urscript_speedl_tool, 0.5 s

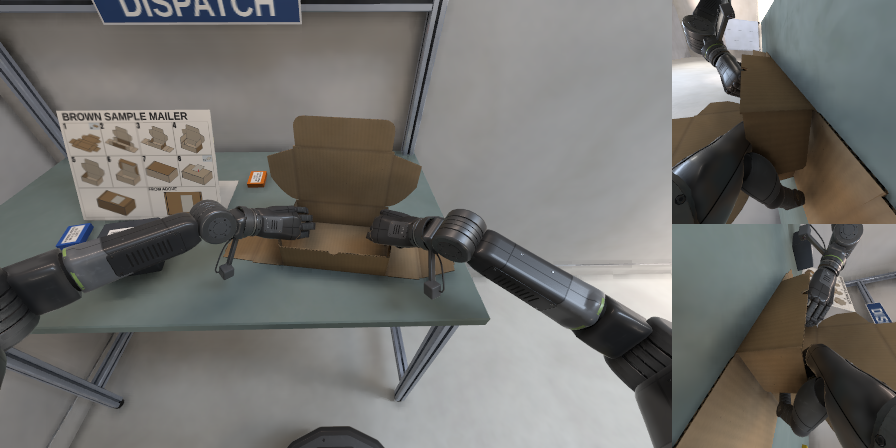R 118 482 441, 7 78 63, -97 -9 21, 0, tips 14 36 107, 20 49 108, 7 45 59, -10 43 56, -22 42 51. L -107 485 480, 13 66 74, -99 2 15, 57, tips 15 -3 125, 21 -73 125, 4 -77 125, -13 -73 122, -28 -75 109. Base. Head -1 42. Camera 507, 0 70 71, 100 0 0

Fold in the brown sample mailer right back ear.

speedl(in_tool([0.000, 0.000, 0.000, 0.00, 0.00, 0.00]), a=5) # right
rq_move(255) # right
set_thumb([0.002, 0.001, 0.000]) # right
set_index([0.000, 0.000, 0.000]) # right
set_middle([0.000, 0.000, 0.000]) # right
set_ring([0.000, 0.000, 0.000]) # right
set_little([0.000, 0.000, 0.000]) # right
speedl(in_tool([0.000, 0.000, 0.000, 0.00, 0.00, 0.00]), a=5) # left
rq_move(204) # left
set_thumb([0.002, -0.040, -0.003]) # left
set_index([-0.001, 0.019, -0.004]) # left
set_middle([0.000, 0.010, 0.000]) # left
set_ring([0.000, 0.000, 0.000]) # left
set_little([0.000, 0.000, 0.000]) # left
set_base([0.000, 0.000, 0.000])
set_head([0.00, 0.00])
